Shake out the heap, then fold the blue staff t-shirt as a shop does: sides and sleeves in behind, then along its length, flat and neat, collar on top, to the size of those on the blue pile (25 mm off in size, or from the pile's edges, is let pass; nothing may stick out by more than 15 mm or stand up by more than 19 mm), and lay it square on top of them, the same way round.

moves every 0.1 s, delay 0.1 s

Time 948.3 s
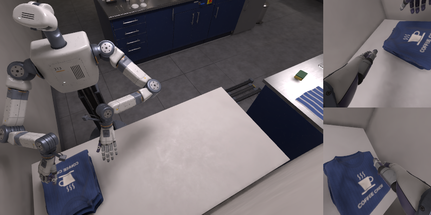C554 R365739317509598515450517415000t564595580i523580605m505584611r487578606l469569591e298713358 L423736356492599513490486599029t556396574i527357597m504347601r482355597l460376584e486701429

hold
hold
L492504500497499499500
L481509499495498498500
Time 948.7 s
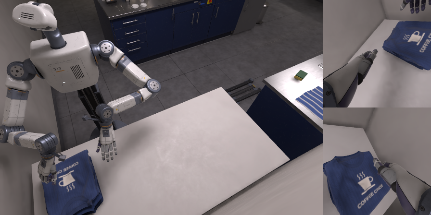C554 R365739317509598515450517415000t564595580i523580605m505584611r487578606l469569591e298713358 L423736356492599513490486599029t556396574i527357597m504347601r482355597l460376584e486701429

L473513499493497498500
L471515499491497497500
L469519499489496497500
L468522498489496497500
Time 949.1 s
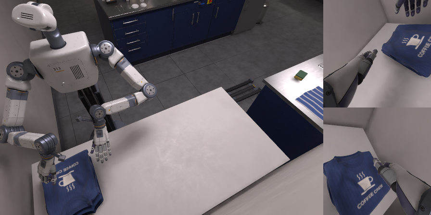C554 R364739317509598515450518415000t564595580i523580605m505584611r487578606l469569591e298713358 L413742355495600502486497599029t556396574i527357597m504347601r482355597l460376584e480706426

L467525497488496496500
L467526496488495496500e470522494
L467528495487495496500e469522495
L469529494487495496500e468521497
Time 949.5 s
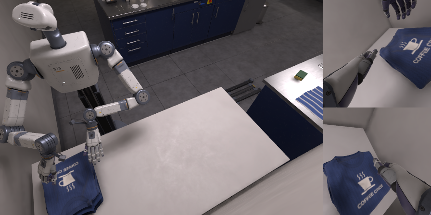C554 R365739317509598515450517415000t564595580i523580605m505584611r487578606l469569591e298713358 L400752352501599486480514597029t556396574i527357597m504347601r482355597l460376584e469716424

L471531494487496496500
L474530493487496496500
L477531492488496497500
L479530491489497497500
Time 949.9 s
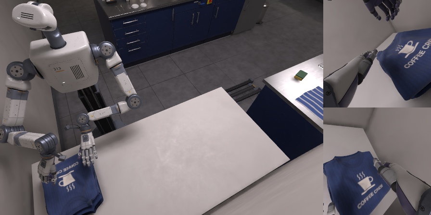C554 R365739317509598515450517415000t564595580i523580605m505584611r487578606l469569591e298712358 L389764349508595469475532591029t556396574i527357597m504347601r482355597l460376584e456724423

L482530492491498497500e474510499
L485528492492498498500e477508498
L489525493492498498500e479507499
L491522494494499499500
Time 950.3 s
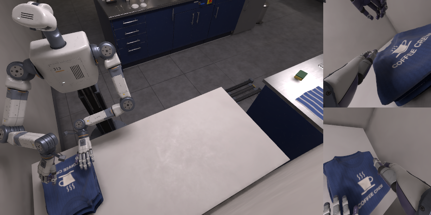C554 R365739317509598515450517415000t564595580i523580605m505584611r487578606l469569591e298713358 L382775345513590458474544586029t556396574i527357597m504347601r482355597l460376584e445729423

L495513497496500499500
L498505499
hold
hold
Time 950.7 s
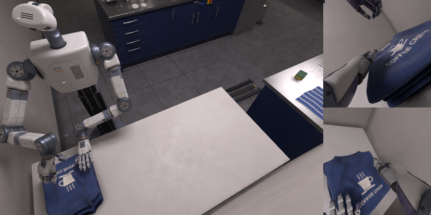C554 R365739317509598515450517415000t564595580i523580605m505584611r487578606l469569591e298713358 L380780343514587453474549583029t556396574i527357597m504347601r482355597l460376584e440731423

hold
L500502499
L500505499
L500506500
L500506500
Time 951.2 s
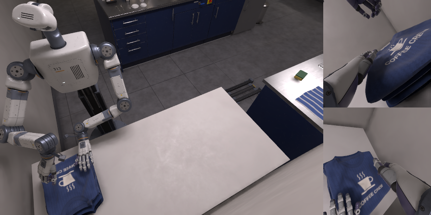C554 R365739317509598515450518415000t564595580i523580605m505584611r487578606l469569591e298713358 L381781343514587453474549583029t556396574i527357597m504347601r482355597l460376584e440731423

L500506500
L500506500
L500506500
L499506500
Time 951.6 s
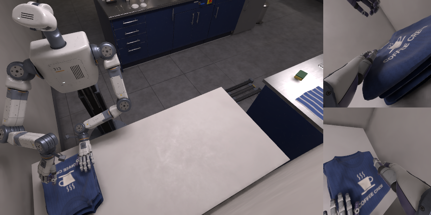C554 R365739317509598515450517415000t564595580i523580605m505584611r487578606l469569591e298713358 L381783343514587453474549583029t556396574i527357597m504347601r482355597l460376584e439731424

L499506500501499500500
L500506500
L500506500500500500500
L500506500
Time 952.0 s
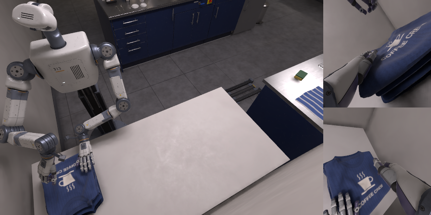C554 R365739317509598515450517415000t564595580i523580605m505584611r487578606l469569591e298713358 L380786343515588454473548583029t556396574i527357597m504347601r482355597l460376584e438732424

L500506500
L501506500
L500506500
L500506500
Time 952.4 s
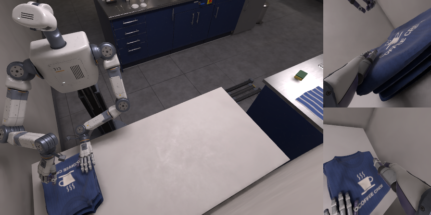C554 R365739317509598515450517415000t564595580i523580605m505584611r487578606l469569591e298713358 L380788343515587454474549583029t556396574i527357597m504347601r482355597l460376584e437732425

L499506500
L499506500
L500506500
L500506500
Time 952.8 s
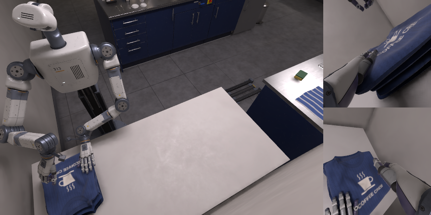C554 R365739317509598515450517415000t564595580i523580605m505584611r487578606l469569591e298713358 L380791343514587454474549583029t556396574i527357597m504347601r482355597l460376584e436733425

L500506500e498499498
L499507501501500500500e497499497
L500507500m500500501
L500507500r500500501
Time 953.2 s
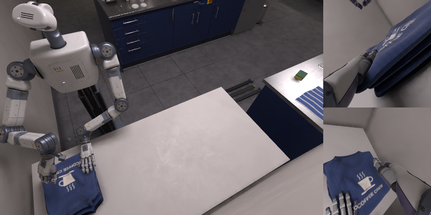C554 R365739317509598515450517415000t564595580i523580605m505584611r487578606l469569591e298713358 L380793343514588454473548584029t556396574i527357597m504346601r482355597l460376584e435733424

L500508500
L500499500
hold
Lr500501501
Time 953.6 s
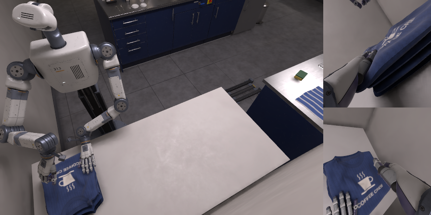C554 R365739317509598515450517415000t564595580i523580605m505584611r487578606l469569591e298713358 L380793343514588454473548584029t555396574i527357597m504346602r482355597l460376584e434733424

hold
Lt500501501
hold
L500498501
L500495501
L501491500t501500500
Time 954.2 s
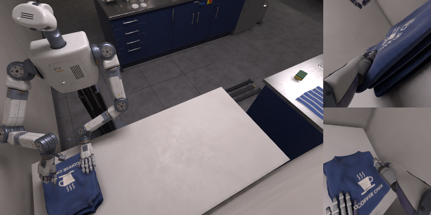C554 R365739317509598515450517415000t564595580i523580605m505584611r487578606l469569591e298713358 L380793343514588454473548584030t555396575i527357597m504347602r482355598l460376584e435733424

L501488500
L500485500499500500500
L500484500
L500484500
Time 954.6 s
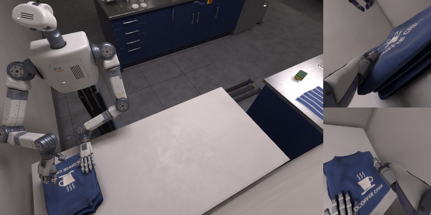C554 R365739317509598515450518415000t564595580i523580605m505584611r487578606l469569591e298713358 L380788343514588454473548584030t556396575i527357597m504347602r482355598l460376584e437732425

L500485500e505496496
L500487500
L500488500
L500492500
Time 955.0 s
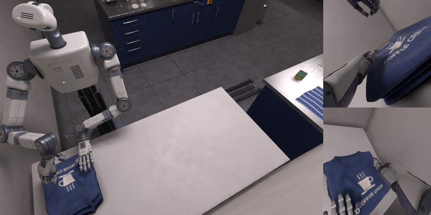C554 R365739317509598515450518415000t564595580i523580605m505584611r487578606l469569591e298712358 L380782343514587454474548583030t556396575i527357597m504347602r482355598l460376584e439731424

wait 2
L500500500
hold
L501500501
L506499503500504499500
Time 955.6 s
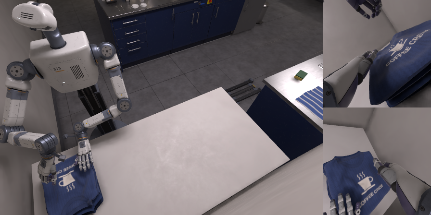C554 R365739317509598515450518415000t564595580i523580605m505584611r487578606l469569591e298712358 L380780343514588454473548583030t556396575i527357597m504347602r482355598l460376584e440731423

L512498505501507499500
L517497506501510500500
L520497506501512500500
L521498506502513500500e540485504
